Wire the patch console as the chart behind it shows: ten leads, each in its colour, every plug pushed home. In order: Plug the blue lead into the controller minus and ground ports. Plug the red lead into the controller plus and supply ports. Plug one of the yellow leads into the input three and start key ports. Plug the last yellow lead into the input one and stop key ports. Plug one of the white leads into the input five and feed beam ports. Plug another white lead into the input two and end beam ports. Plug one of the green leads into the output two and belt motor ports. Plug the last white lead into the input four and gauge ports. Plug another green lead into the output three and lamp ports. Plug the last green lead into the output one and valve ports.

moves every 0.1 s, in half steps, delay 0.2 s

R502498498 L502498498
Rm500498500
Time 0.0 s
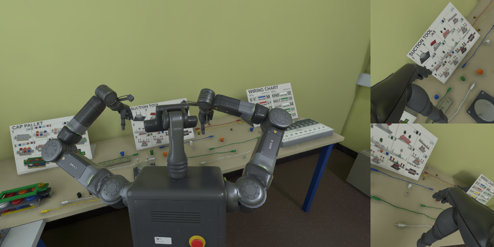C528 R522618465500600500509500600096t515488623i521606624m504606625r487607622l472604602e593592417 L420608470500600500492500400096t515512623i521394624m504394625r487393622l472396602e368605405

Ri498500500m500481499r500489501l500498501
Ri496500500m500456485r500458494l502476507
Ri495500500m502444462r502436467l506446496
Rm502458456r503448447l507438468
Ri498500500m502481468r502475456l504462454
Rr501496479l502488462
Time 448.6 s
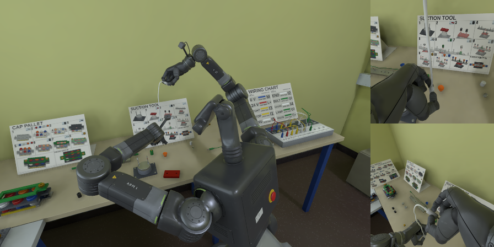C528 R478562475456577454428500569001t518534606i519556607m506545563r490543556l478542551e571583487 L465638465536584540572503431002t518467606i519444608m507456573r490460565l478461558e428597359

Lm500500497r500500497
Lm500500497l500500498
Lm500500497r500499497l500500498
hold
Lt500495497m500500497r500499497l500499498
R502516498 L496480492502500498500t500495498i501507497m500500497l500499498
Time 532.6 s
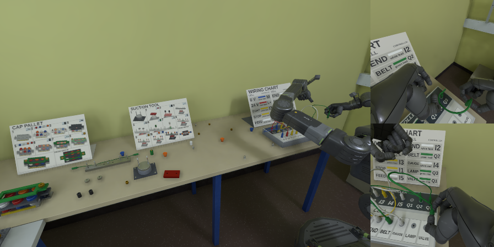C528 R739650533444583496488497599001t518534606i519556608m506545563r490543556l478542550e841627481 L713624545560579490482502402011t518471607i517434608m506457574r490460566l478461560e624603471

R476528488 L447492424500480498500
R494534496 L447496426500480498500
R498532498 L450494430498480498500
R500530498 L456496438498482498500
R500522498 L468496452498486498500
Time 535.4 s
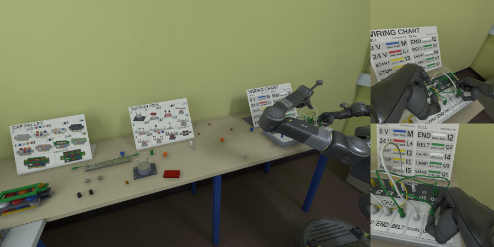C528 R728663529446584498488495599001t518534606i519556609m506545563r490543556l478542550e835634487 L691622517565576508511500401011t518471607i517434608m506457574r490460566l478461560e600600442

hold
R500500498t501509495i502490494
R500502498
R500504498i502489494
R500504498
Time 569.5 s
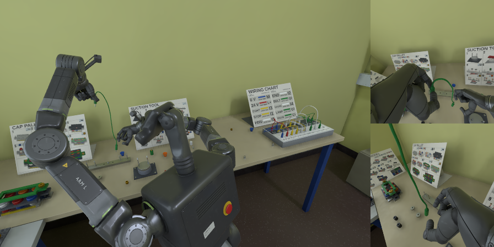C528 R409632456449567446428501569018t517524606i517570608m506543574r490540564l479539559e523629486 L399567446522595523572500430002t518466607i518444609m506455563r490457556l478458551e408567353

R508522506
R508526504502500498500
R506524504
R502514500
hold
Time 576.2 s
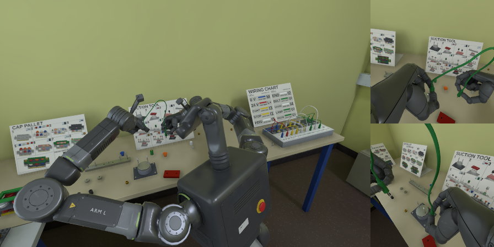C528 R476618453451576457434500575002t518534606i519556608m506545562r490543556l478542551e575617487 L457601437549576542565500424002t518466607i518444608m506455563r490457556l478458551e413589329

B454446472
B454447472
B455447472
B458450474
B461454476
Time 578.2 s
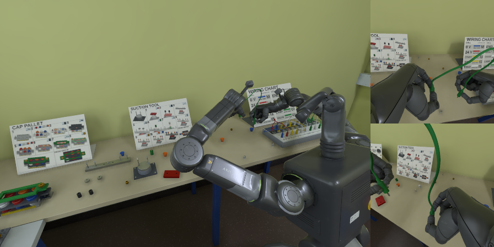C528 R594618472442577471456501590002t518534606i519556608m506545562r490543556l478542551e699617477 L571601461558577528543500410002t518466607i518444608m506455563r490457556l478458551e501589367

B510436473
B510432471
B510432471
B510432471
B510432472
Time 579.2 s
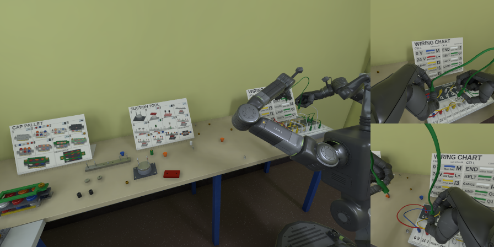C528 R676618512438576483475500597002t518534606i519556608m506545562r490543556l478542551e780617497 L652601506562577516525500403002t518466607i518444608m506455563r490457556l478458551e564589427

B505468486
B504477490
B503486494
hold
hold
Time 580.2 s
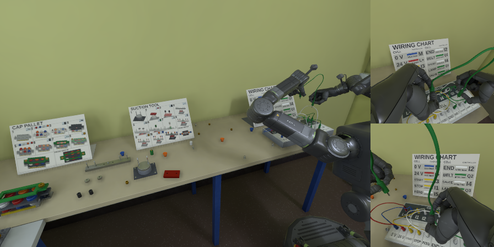C528 R699618520437577487480500598002t518534606i519556608m506545562r490543556l478542551e806617499 L675601515563576513520501402002t518466607i518444608m506455563r490457556l478458551e586589444

hold
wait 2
R522500506 L520508516500508502500
R544504514500502500500 L540520536502516502500
R568508522 L562534554502522504500
R580510525500502500500 L572540563502526504500
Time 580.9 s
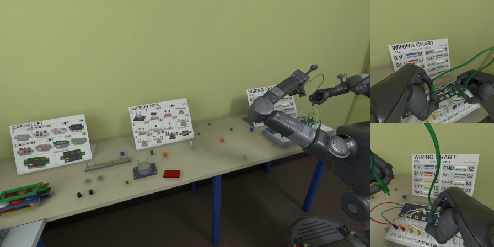C528 R701618520437577487480500598002t518534606i519556608m506545562r490543556l478542551e807617499 L676601516563577512518501402002t518466607i518444608m506455563r490457556l478458551e587589445

R586510527500504500500 L578542567502530504500e557516582
R586510527500504500500 L578542569502530504500e563522582
R584508527500504500500 L578542567504530504500e569526580
R582510527 L576544565504528504500
R582512527500504500500 L570554564504526504500
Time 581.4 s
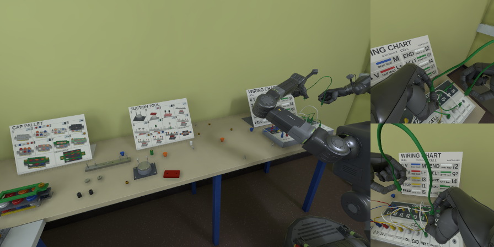C528 R721621527437577489483501599002t518534606i519556608m506545562r490543556l478542551e822622486 L695612533561579497493502400002t518466607i518444608m506455563r490457556l478458551e600593465

R584510527 L562562556502524502500
R582510525502504498500 L544574540502518502500
R582508525 L526580524502510502500e528546526
R580510525500504500500 L510584510502504500500e508542514
R578518525 L502586502e498542508
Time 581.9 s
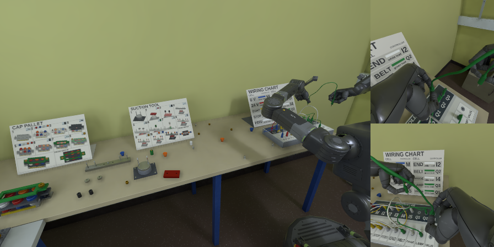C528 R744624535436577491486500599002t518534606i519556608m506545562r490543556l478542551e833624471 L712628548556581485470503405002t518466607i518444608m506455563r490457556l478458551e618605481

R568540522500502498500 L500588498e494544504
R552558516502502498500 L498582498e498540504
R530574508 L498568498
R512580502500502500500 L498548498
R500572498 L498534498
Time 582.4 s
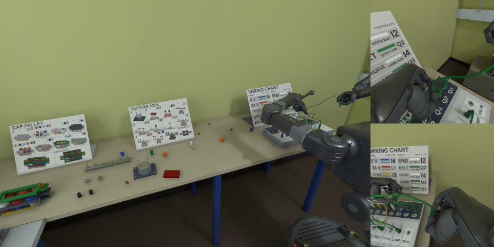C528 R763633541437577492488500599002t518534606i519556608m506545562r490543556l478542551e839624459 L714651549556582484468503405002t518466607i518444608m506455563r490457556l478458551e618616483

R498556498 L498524498
R498530498 L498514498
hold
hold
hold
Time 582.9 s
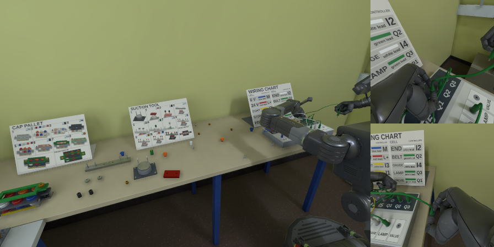C528 R765650542436577493489500599002t518534606i519556608m506545562r490543556l478542551e840625455 L714660549556582484469503405002t518466607i518444608m506455563r490457556l478458551e618621484

hold
hold
R496496498
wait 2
Rt500503499i501494496
hold
L498498498t500494497i501507497
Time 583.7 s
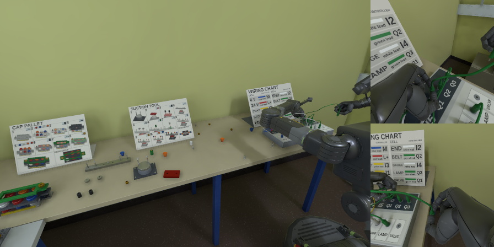C528 R765650542437577493489500599002t518534606i519556608m506545562r490543556l478542551e840625455 L714660549555582484469503405002t518466607i518444608m506455563r490457556l478458551e618621484

L496502498t501493497i502509496
L494506498502500500500t501493496
L496508498t501492496i502509495
L498508496t500492496
L498506498
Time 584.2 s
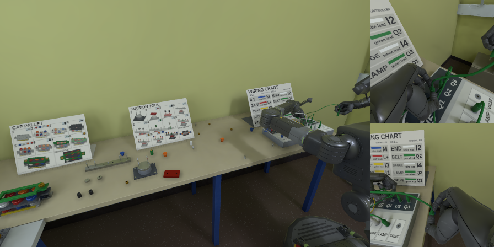C528 R765650542437577493489500599002t518533607i519556608m506545562r490543556l478542551e840625455 L714661549555582485469504405001t518467607i520445609m506455563r490457556l478458551e618621483

L498504498
L498504498500500500500
L498504498
L498502498
hold
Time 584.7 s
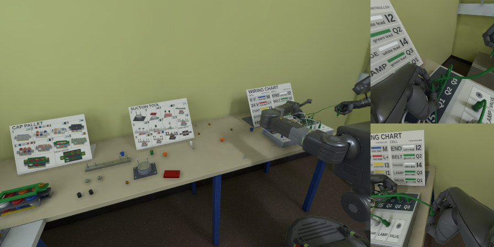C528 R765650542437577493489500599002t518533607i519556608m506545562r490543556l478542551e840625455 L714663549555582485469504405001t518466607i520445609m506455563r490457556l478458551e618622483

hold
hold
hold
L500500498t500490495i501511494
L500502498t501489494i502512493
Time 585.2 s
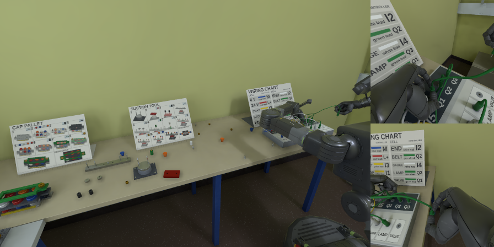C528 R765650542437577493489500599002t518533607i519556608m506545562r490543556l478542551e840625455 L714663549555582485469504405001t518466607i520444609m506455563r490457556l478458551e618622483

L500504498i502512493
L498504498
L498506496
L498506496
L500508496
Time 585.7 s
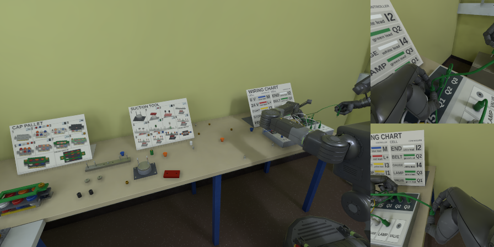C528 R765650542437577493489500599002t518533607i519556608m506545562r490543556l478542551e840625455 L714664549555582485469504405001t519466607i518444609m506455563r490457556l478458551e618623483

L500508498
L500508496
L500506496
hold
Rt500504498i501495498
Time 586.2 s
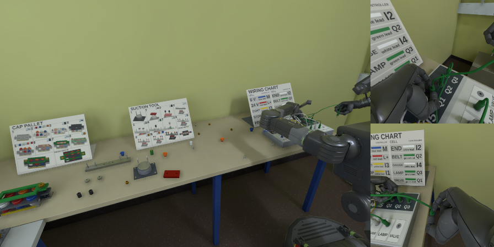C528 R764650542437577493489500599002t518533607i519556607m506545562r490543556l478542551e840625455 L714665549555582485469504405001t519466607i518444609m506455563r490457556l478458551e618623484

hold
hold
hold
L498502496t499490495i502510494m500500501
L498498496t499495497i501504496m500501505r500502503l501501503
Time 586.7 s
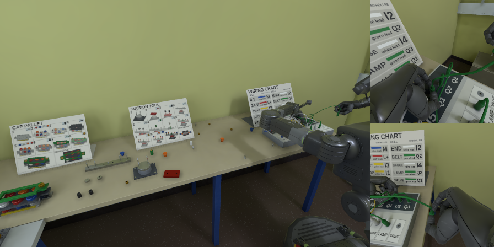C528 R764650542437577493489500599002t517533607i519556608m506545562r490543556l478542551e840625455 L714665549555582485469504405002t519466607i518444609m506455563r490457556l478458551e618623484

L498490496496502498500t499500499i500496498m500499507r500501505l501503505
L498482498492502496500t499503500i499493499m500501509r500502506l500502504
L498474498i499493500
L498476496i499496500r500500502l500500502e502484500
L498484496t499501500i500499500m500500502r500500502
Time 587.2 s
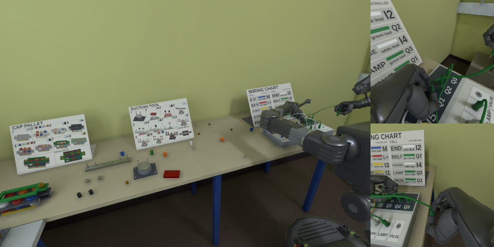C528 R765650542437577493489500599002t517533607i519556608m506545562r490543556l478542551e840625455 L714663549556581482468501405005t518468606i518439607m506456571r490459561l478461556e618624484

Lr500500502
Li500501500r500500502l500500502
Lt500499500r500500502
Lt500497500i500503500l501500502
Lt500495500i500505500
L498498498498498500500i501505500
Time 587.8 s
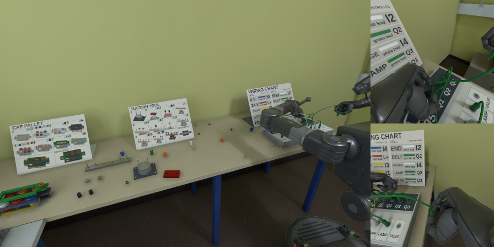C528 R765650542437577493489500599002t517534607i519556608m506545562r490543556l478542551e840624455 L713661549556581482468501405007t517469606i518437608m506457574r490459565l478461558e618621483

Li501505500
Lt500498500i501505500
L498500498i500505500
L498504498t500497500i499500500
L498510498t500498499
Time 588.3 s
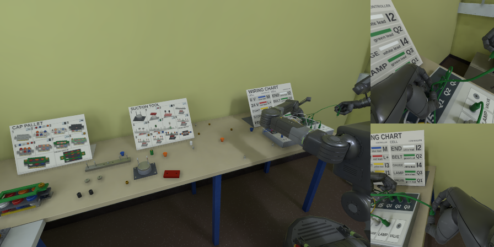C528 R765650542437577493489500599002t517534607i519556608m506545562r490543556l478542551e840624455 L713661549556581481469500405000t517465607i519444608m506457574r490459566l479461559e618621483

L498514498t501496497i501504498m500500499
L500518498t501493495i502508497m500500497r500500497l500500497
L500520498t501489494i502510496
L498522496m500500497r500500497
L498524496m500500497r500500497l501499498
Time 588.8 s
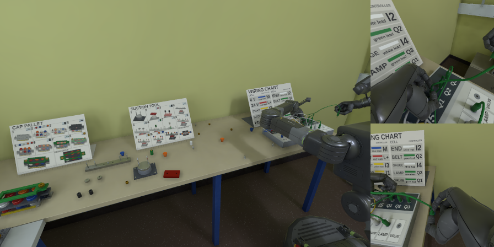C528 R765650542437577493489500599002t517534607i519556608m506545562r490543556l478542551e840624455 L713662549557580482469501405000t519466607i520446606m507456573r490459565l479461559e618622484

L498526496m500500497l501499498
L498526498m500500497r500500497l501499498
Lm500500497r500500497l500500498
hold
Lm500500497r500499497l500500498
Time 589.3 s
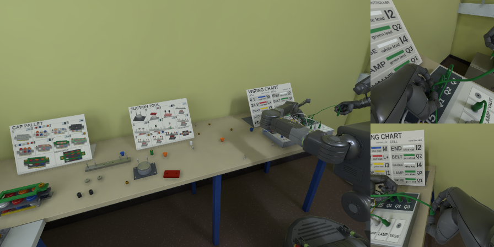C528 R765650542437577493489500599002t517534607i519556608m506545562r490543556l478542551e840625455 L714664549557580482469501405000t520466607i521447605m507456568r490459560l479460554e618623484

hold
Lm500500498
R496496498 L498516496t498492496i499504499m500500501r500500501l500500501
L498512496t498499499i498495501m500500506l500500503
R494496496t501504497i500495497 L496508496t497505500i497489502m500502508r500501506l500501503
R492496496 L496502496t498506501i498487503m500501507l500501506
R490496496 L494494498500500500500t498507501i497486504m500499505
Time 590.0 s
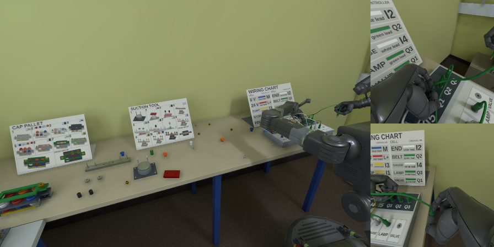C528 R764650541437577493489500599002t517534607i519556608m506545562r490543556l478542551e840625455 L714664549557580482469501405000t519466607i520446605m507456566r490459558l479460553e618623484

R490496494 L494482498t499504499i499495501r500500502
R492496492 L486476500i499500500r500500502
R488496492 L480472502t499501499
R468498486502500498500 L468460506r500500502
R446496478502498494500 L462446510t499499500
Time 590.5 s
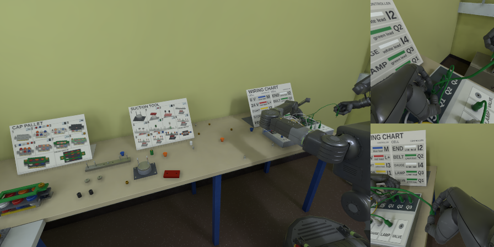C528 R762650541437577493489500599002t518534606i518556608m506545562r490543556l478542551e840625455 L712662549557580482469500405014t517474606i517433608m507456574r491460564l478461559e617622483

R434494472502498492500 L462426510e490470494
R430494472502500492500 L470412506t500498500e496460496
R432496472504500494500e482506538 L484400500e504456498
R434498472504500494500 L494396492500498500500e506450496
R448508476 L498404470500490498500e490440482
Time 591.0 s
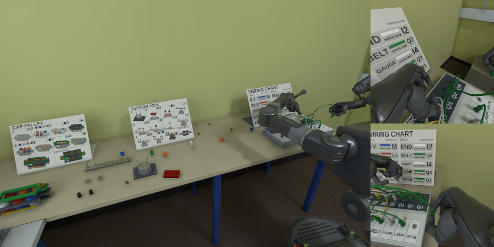C528 R750649536440580494488499599002t518534606i518556608m506545562r490543556l478542551e838627461 L704646552557580482469500405013t517473606i517434608m507456574r491460566l478461559e614616481

R464520484500500496500 L494420446500482496500
R480524490 L491444422500472496500
R490526494 L491472408498466496500
R498528496 L491484404498464494500
R500528498 L491488404498466492500
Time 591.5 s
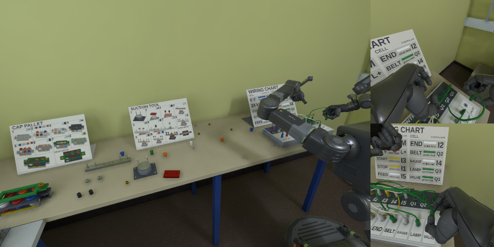C528 R738653532443582495488498599002t518534606i518556608m506545562r490543556l478542551e834628468 L703624542560579489481501402012t517472606i517434608m507456574r491460566l478461559e608601474

R500524498 L493492418498470494500e476464458
R498516498 L496494436498476496500e488466468
R498508500 L498496464498486498500e496484486
L498498486e498496496
hold
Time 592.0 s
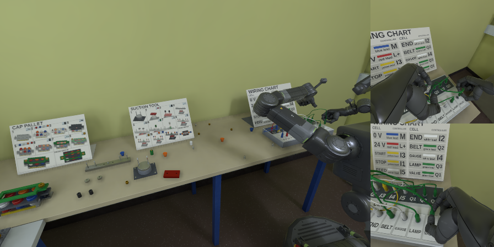C528 R738659532443582495488498599001t518534606i519556608m506545562r490543556l478542551e835630468 L701622521565576507510500400012t517472606i517434608m507456574r491460566l478461559e600590462

L498498498
hold
R500498496
hold
L500496496
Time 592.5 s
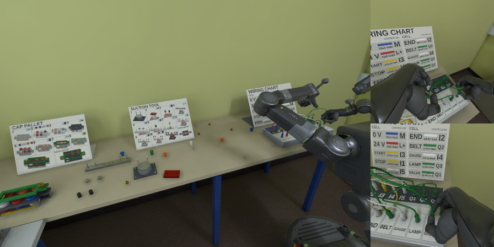C528 R738660532443582495488498599002t518534606i518556608m506545562r490543556l478542551e835630468 L701621520565576507512500401012t517472606i517434608m507456574r491460566l478461559e599589461

hold
Rt499503499i501494497
hold
hold
hold
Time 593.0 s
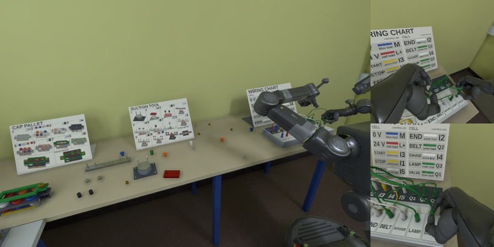C528 R738660532443582495488498599002t518534606i518556608m506545562r490543556l478542551e835630467 L701621520565576507512500401012t517472606i517434608m507456574r491460566l478461559e599589461

hold
hold
R498500498504500498500t500505497i501493496
R496504496t500506497i501492496
R496506496i502492495
R498506498502500500500
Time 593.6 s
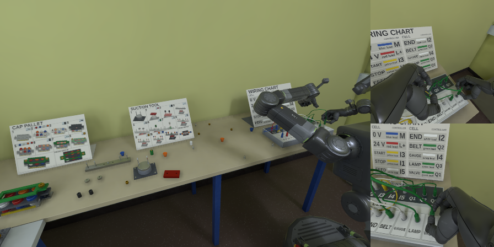C528 R738660532444583496488497599002t517534607i518556608m506545562r490543556l478542551e835630467 L701621520565576507512500401012t517472606i517434608m507456574r491460566l478461559e599589461

R500506498
R500504498
R500504498
R498504498
hold
